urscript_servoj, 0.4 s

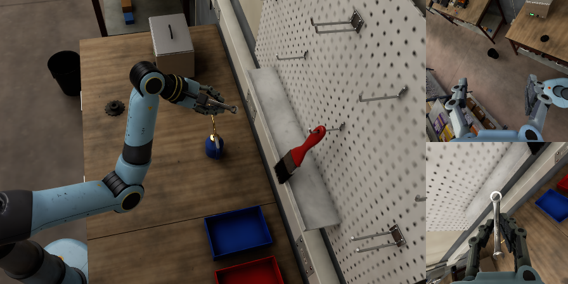R joints 49 20 103 -11 -109 -107, 593 -464 575, 57 -51 -64, -79 -16 -59, 13. L joints 52 124 114 -66 95 -5, 256 495 815, 60 23 -77, -20 -89 -42, 104. Torso joints 703. Camera 53 -756 1344, 47 26 -84, 53 -84 4
servoj([0.8565, 0.3532, 1.7943, -0.2004, -1.8947, -1.8615]) # right
rq_move(222) # right
servoj([0.9067, 2.1620, 1.9877, -1.1561, 1.6514, -0.0901]) # left
rq_move(0) # left
set_torso([0.703])

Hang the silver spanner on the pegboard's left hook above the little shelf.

servoj([0.9546, 0.3180, 1.6933, -0.2840, -1.8360, -2.2210]) # right
rq_move(255) # right
